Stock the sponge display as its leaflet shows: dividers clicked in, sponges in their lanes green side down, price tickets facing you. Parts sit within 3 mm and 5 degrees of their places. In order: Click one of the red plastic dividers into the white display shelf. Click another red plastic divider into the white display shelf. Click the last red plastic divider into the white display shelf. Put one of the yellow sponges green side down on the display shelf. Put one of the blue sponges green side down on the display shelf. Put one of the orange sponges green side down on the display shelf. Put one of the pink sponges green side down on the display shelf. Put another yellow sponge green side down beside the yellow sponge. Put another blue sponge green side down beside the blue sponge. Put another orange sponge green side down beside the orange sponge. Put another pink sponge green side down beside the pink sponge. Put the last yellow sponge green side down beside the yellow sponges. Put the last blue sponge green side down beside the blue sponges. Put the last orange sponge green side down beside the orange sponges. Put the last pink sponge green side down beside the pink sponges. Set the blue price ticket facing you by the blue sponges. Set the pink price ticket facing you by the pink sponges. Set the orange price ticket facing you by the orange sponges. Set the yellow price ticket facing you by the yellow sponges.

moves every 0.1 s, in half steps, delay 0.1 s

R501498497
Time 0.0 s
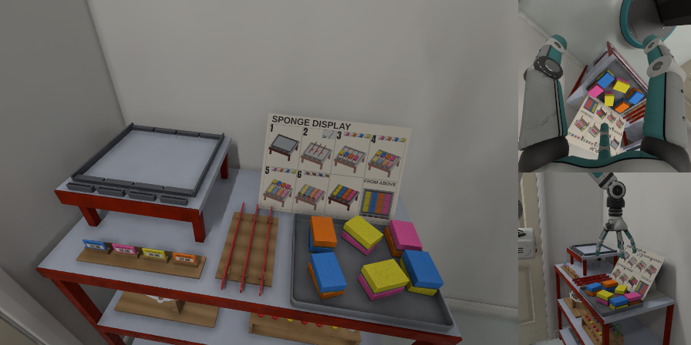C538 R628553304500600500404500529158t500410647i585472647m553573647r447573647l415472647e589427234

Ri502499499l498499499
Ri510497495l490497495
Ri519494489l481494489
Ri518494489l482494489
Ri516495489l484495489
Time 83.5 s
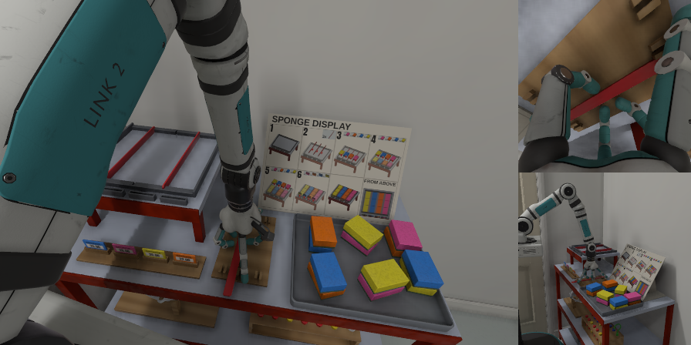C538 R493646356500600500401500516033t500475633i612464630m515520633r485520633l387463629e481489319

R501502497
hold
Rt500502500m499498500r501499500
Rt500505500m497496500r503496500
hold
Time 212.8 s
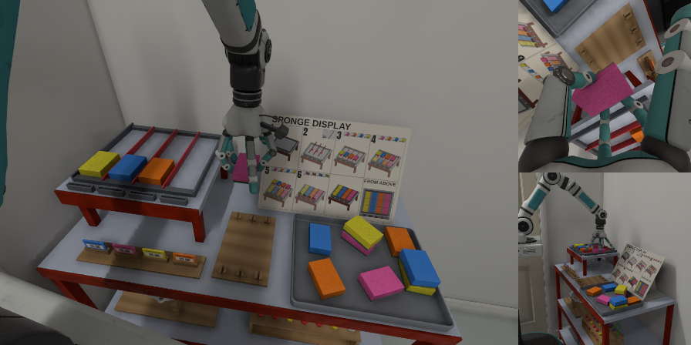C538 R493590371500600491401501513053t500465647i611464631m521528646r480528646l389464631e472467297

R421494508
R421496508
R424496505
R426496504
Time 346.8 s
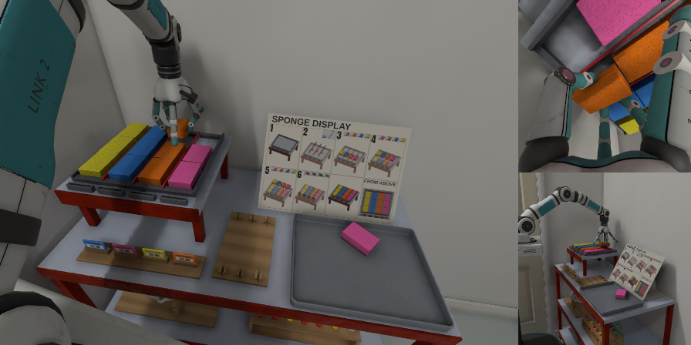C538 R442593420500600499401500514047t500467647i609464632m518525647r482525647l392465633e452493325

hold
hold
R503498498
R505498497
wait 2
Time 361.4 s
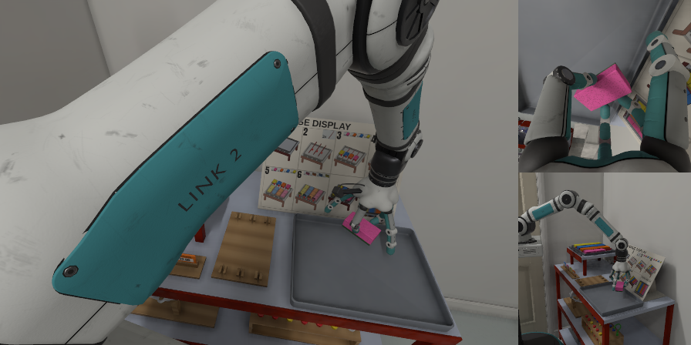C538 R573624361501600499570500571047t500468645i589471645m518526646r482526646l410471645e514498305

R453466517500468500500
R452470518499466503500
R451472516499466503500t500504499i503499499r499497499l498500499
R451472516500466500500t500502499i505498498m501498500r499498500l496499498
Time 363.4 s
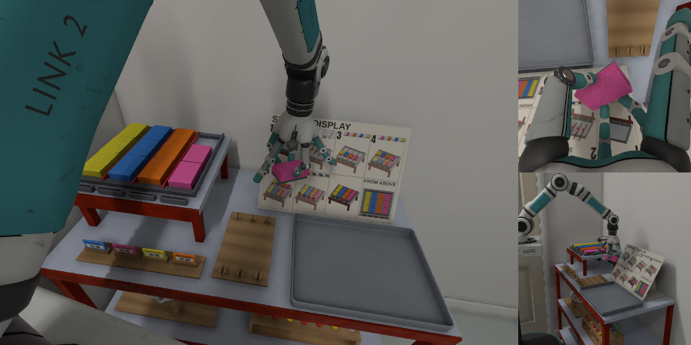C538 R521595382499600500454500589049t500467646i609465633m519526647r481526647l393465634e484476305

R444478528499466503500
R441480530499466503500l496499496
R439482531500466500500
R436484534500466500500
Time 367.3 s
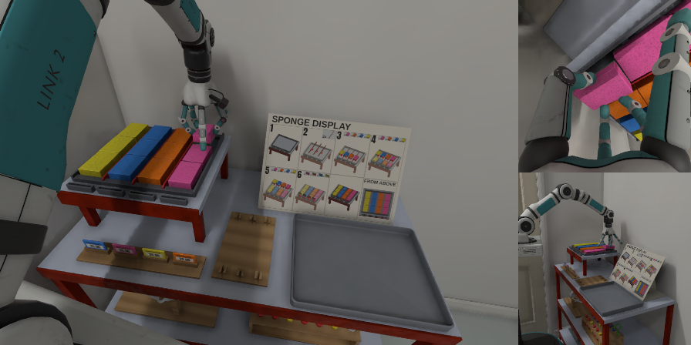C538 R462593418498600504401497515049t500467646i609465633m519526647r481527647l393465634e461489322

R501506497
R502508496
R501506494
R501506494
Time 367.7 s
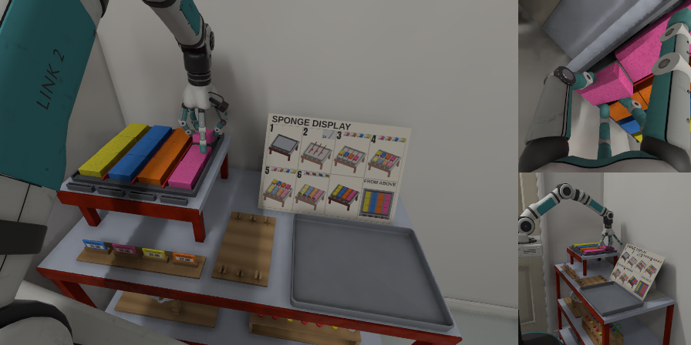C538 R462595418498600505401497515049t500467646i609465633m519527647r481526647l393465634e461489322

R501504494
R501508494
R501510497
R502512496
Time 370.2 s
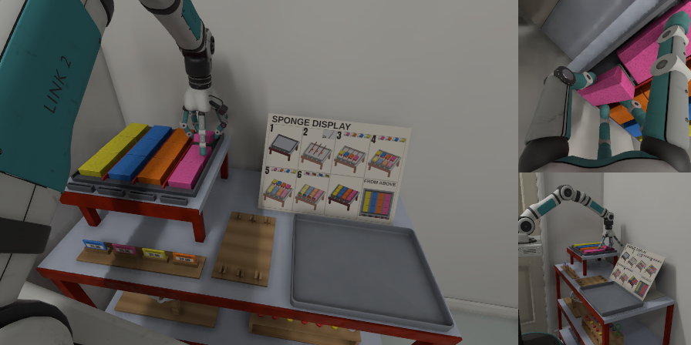C538 R462597419498600505402497518050t500467647i605466636m519527647r481527647l394466636e461491324

Ri506498495l495498496
Ri504499497r500499500l497499497
Rt500501500i501500500m500499500r500499500l499500500
Rt500499500i497501502m500501500r500501500l502501502
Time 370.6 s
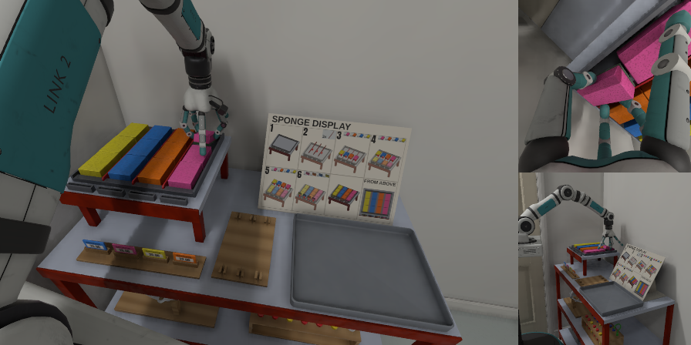C538 R462597419498600505402497518050t500466647i609465633m519527647r481527647l391465633e461491324

Rm501501500r499501500l504501503
Rt500499500l502501502
Rt500499500m501501500r499501500
Rt500497500m502503500r498503500
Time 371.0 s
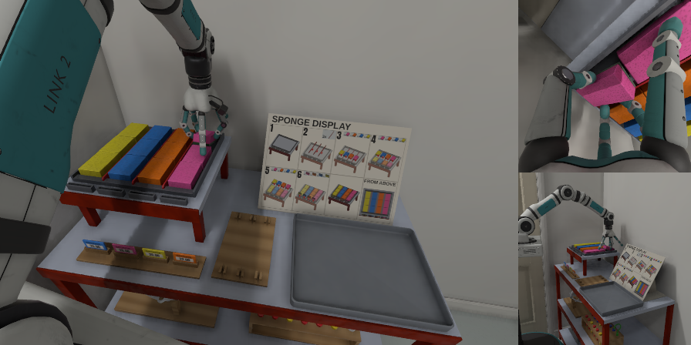C538 R462597419498600505402497518052t500465647i602467638m519527647r480527647l394466635e461491324

Rt500493500i505498496m505506500r496506500l497499497
Rt500492500i504498497m506507500r495507500l496498496
Ri510497492l496498496
Ri507498494
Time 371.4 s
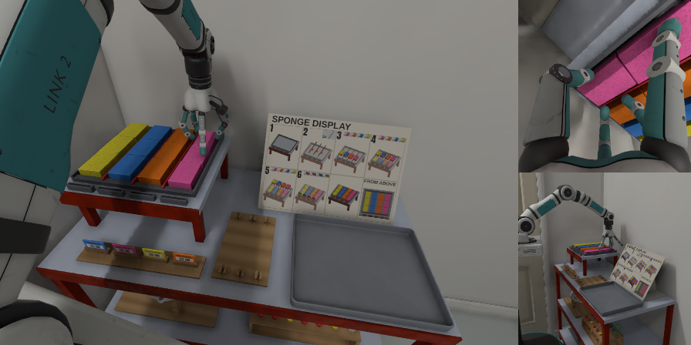C538 R462597419498600505402497518066t500458647i603466637m524533647r476533647l393466634e461491324

Ri504499496l494498494
Ri504498496l496499496
hold
Ri504499497l498499498
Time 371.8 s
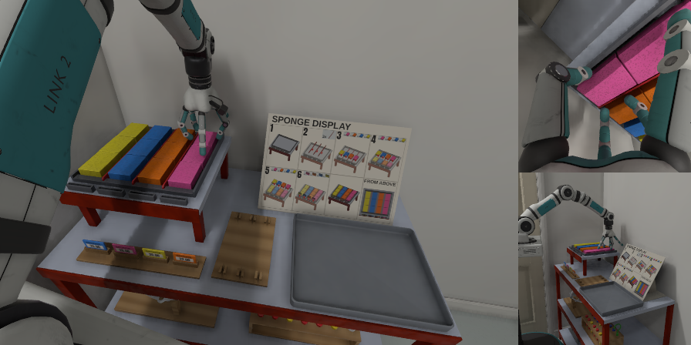C538 R462597419498600505402497518071t500456647i609465632m526535647r475535647l391465633e461491324

Rl495498496
hold
Rl496499496
R502496492
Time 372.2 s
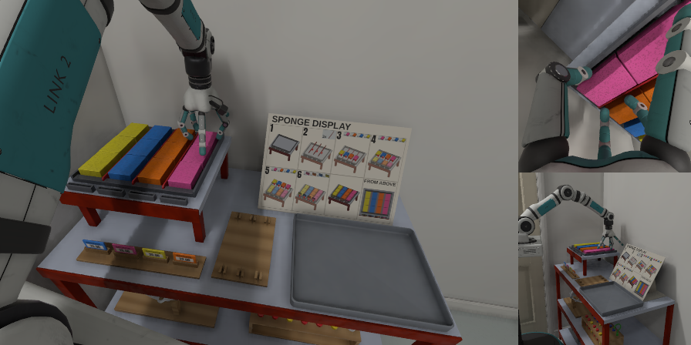C538 R462597419498600505402497518071t500456647i612464630m526535647r475535647l389464630e461491324

R502492484499498503500
R500490476498496504500
R499490467497496507500
R498492458
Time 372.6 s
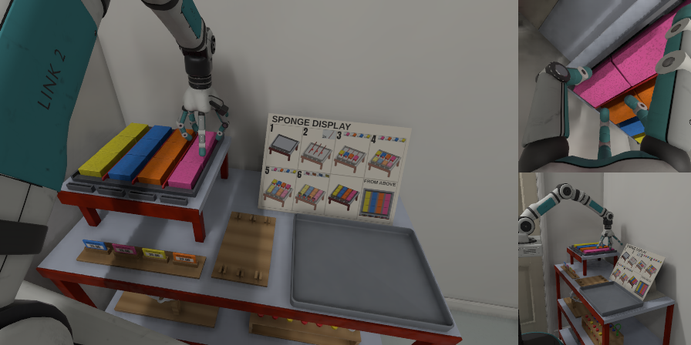C538 R461596416496600504401496517071t500456647i612464630m526535647r475535647l388464629e461489322

R498494453499498506500
R495496453499496506500
R496498455498496504500
R495500457498498504500
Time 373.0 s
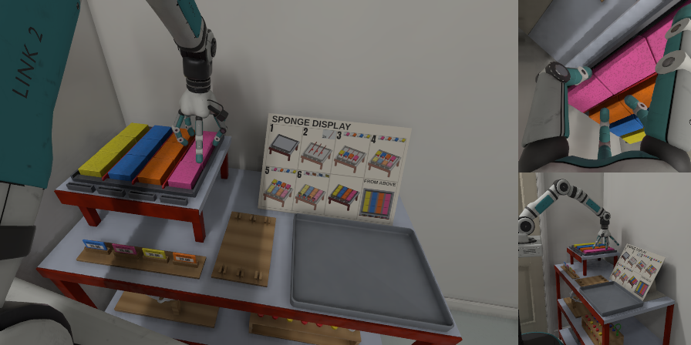C538 R460596406492600503401492514071t500456647i612464630m526535647r475535647l388464629e462482317

R497500463498500504500
R499502467498500504500
R500504471
R500506478
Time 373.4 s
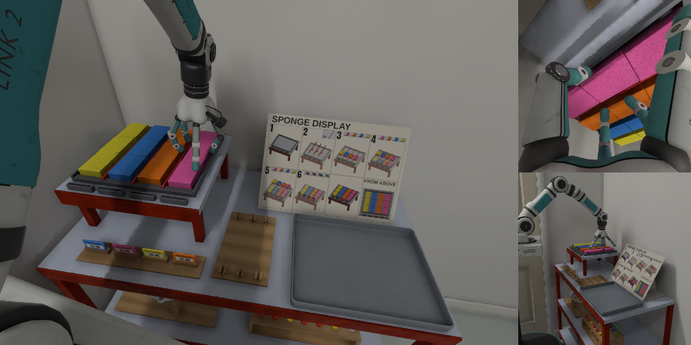C538 R460596399490599501402490514071t500456647i612464630m526535647r475535647l388464629e462478313

R499506484500498500500
R498506487
R501502490
R500500493
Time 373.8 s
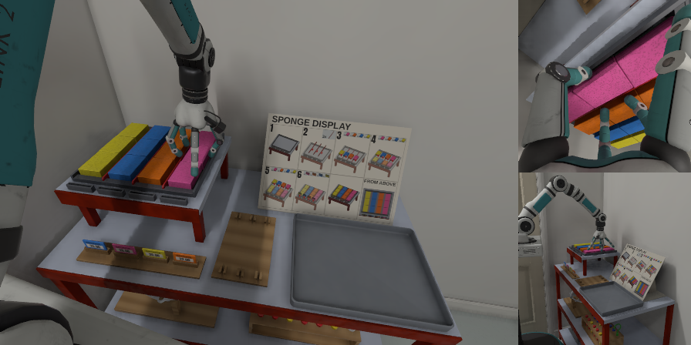C538 R459598396490599501401490513071t500456647i612464630m526535647r475535647l388464629e462477312

R501500497
R497500499
R498498501
R498498501
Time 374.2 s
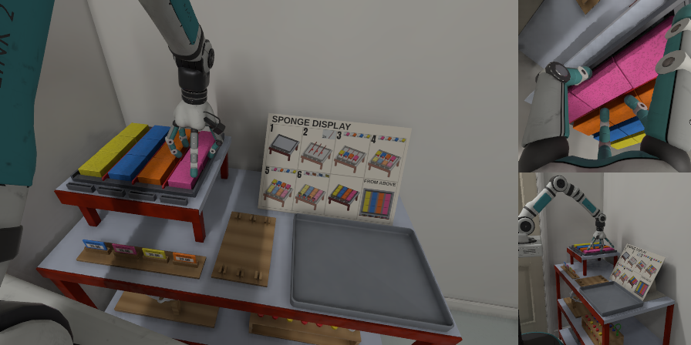C538 R459598396490599501401490513071t500456647i612464630m526535647r475535647l388464629e462477312

hold
R499498498
hold
hold
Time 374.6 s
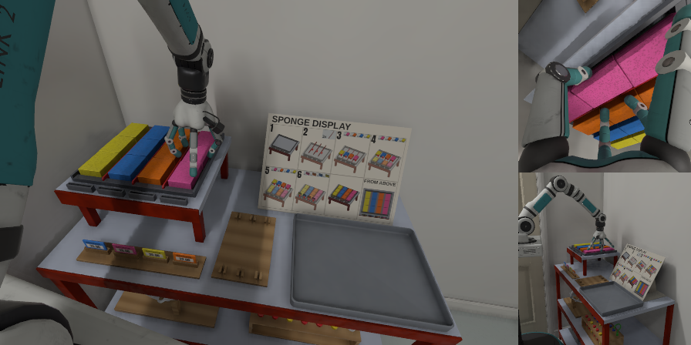C538 R458598397490599501401490513071t500456647i612464630m526535647r475535647l388464629e461478312

R502498499
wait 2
R503490498
R502480499501500497500
R491476504499500496500
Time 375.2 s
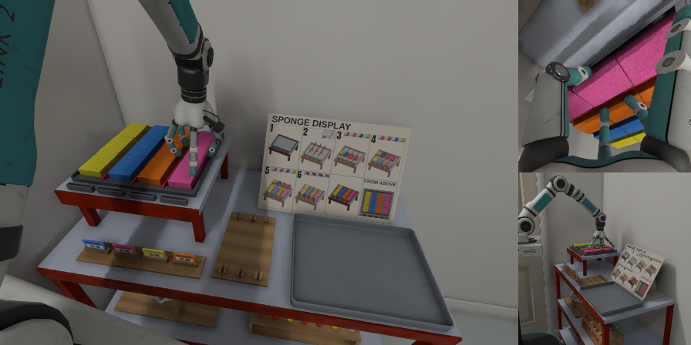C538 R458597397490599501401490513071t500456647i612464630m526535647r475535647l388464629e461477312

R473480511499500496500
R459488518499500496500
R446496524498500494500
R435498532498500494500
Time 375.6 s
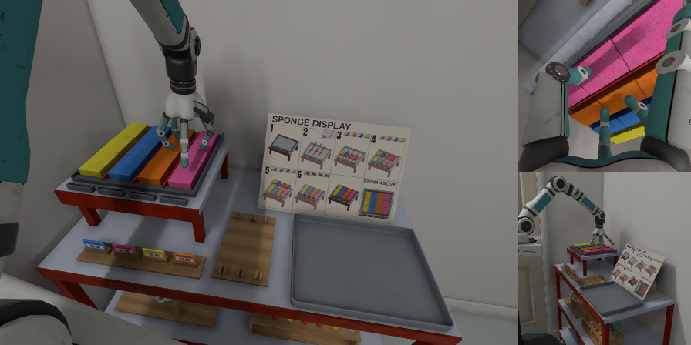C538 R452594400494600501401494514071t500456647i612464630m526535647r475535647l388464629e458478312

R428498536500500493500
R425496536500500493500
R425496536500500493500
R427496535501500494500
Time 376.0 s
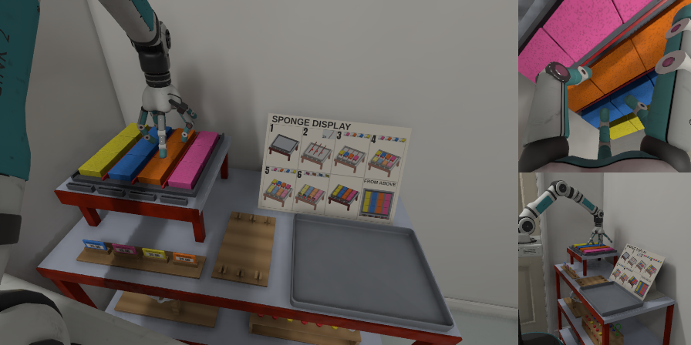C538 R434594410500600499401500514071t500456647i612464630m526535647r475535647l388464629e448486319

R430498533501500494500
R436498531499500496500
R440500529499500496500
R445498525501500494500
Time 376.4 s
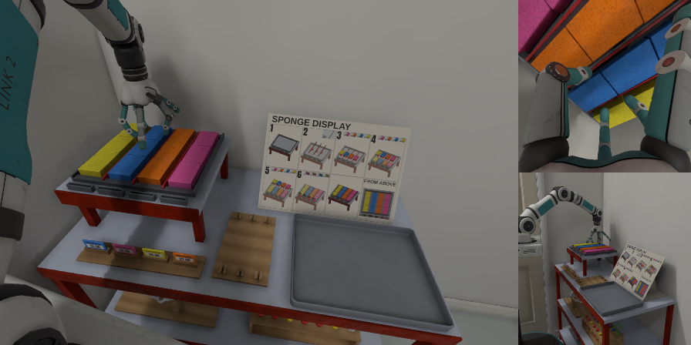C538 R421594416504600499401504514071t500456647i612464630m526535647r475535647l388464629e442493323

R448496523501500494500
R451496521499500496500
R455498519
R462498519501500497500
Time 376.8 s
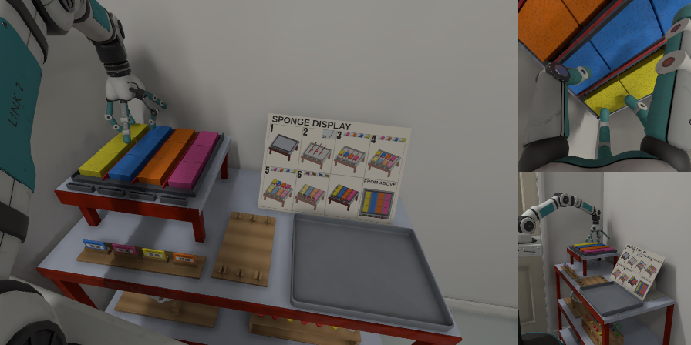C538 R409594422508600498401508514071t500456647i612464630m526535647r475535647l388464629e434506328

R467498515501500497500
R473504513501500497500
R480510509
R491514504
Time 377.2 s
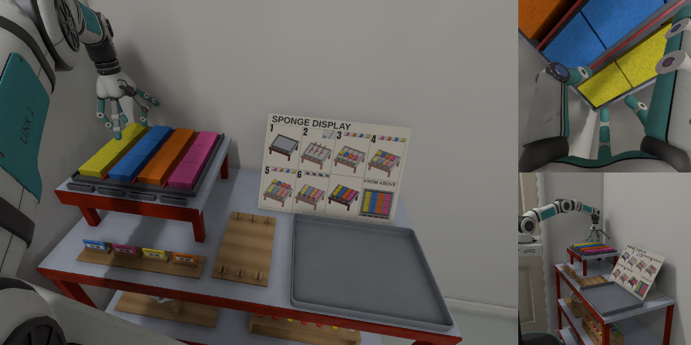C538 R403595425510599498401510514071t500456647i612464630m526535647r475535647l388464629e431514331

R497514499
R501510497
R502506496
R505502497
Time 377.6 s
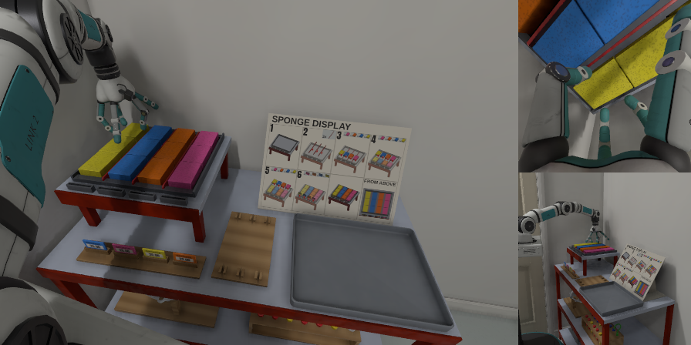C538 R402598426510599498401510514071t500456647i612464630m526535647r475535647l388464629e430518332

R508500497
R508498497
R507496496
R505496497
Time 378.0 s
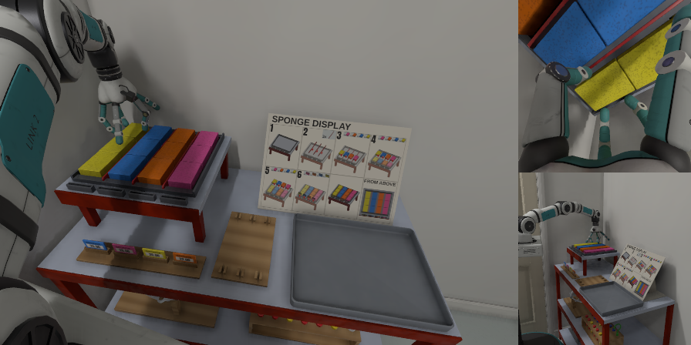C538 R403598426510599498401510514071t500456647i612464630m526535647r475535647l388464629e431518332

R505496497
hold
R502498496
hold
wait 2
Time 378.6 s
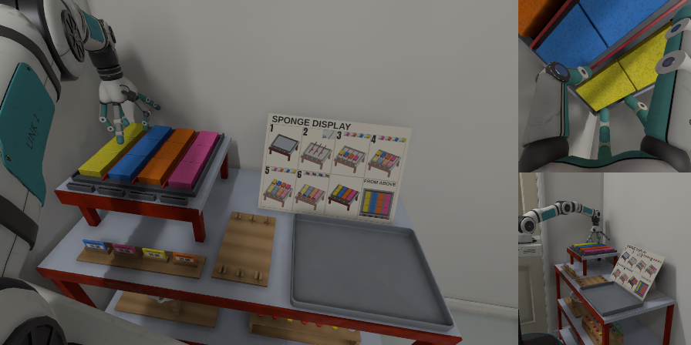C538 R403598426510599498401510514071t500456647i612464630m526535647r475535647l388464629e431518332

R504498495
hold
hold
R503496498
hold
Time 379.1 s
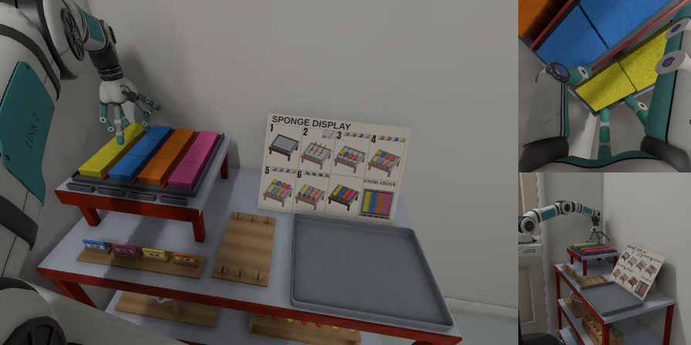C538 R404598426510599498401510514071t500456647i612464630m526535647r475535647l388464629e431517332

hold
R497496495
R492494491
R490494478
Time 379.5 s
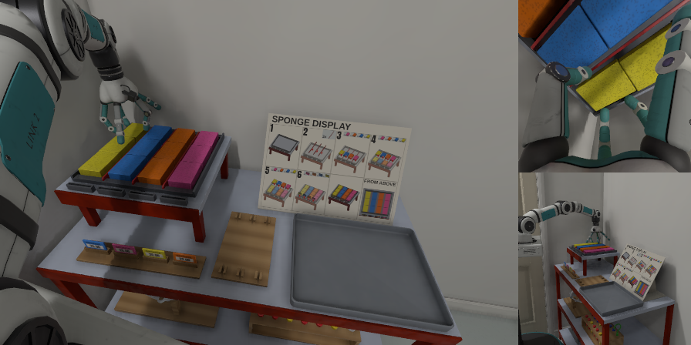C538 R403598426510599498401510514071t500456647i612464630m526535647r475535647l388464629e431517331

R491494462
R491494448
R492496435
R493498432
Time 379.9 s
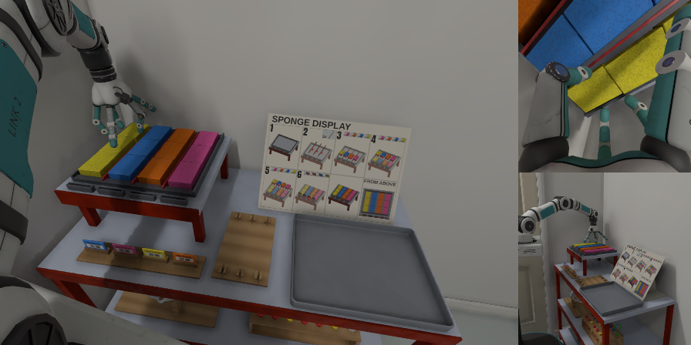C538 R401598419510599499401510514071t500456647i612464630m526535647r475535647l388464629e430507328

R494500437
R497500449
R499500462
R502500477
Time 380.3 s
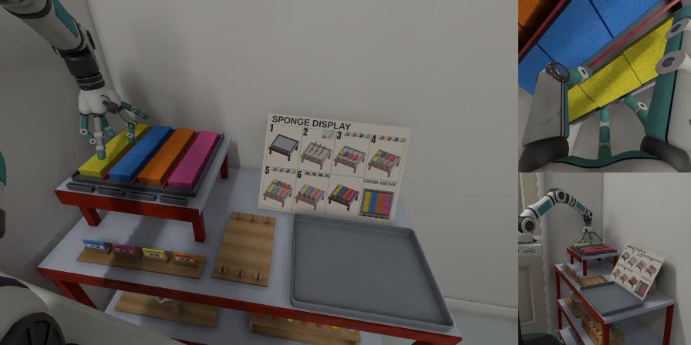C538 R400598407510599499401510514071t500456647i612464630m526535647r475535647l388464629e430495321

R504498488499500498500
R507496496
hold
R504498499
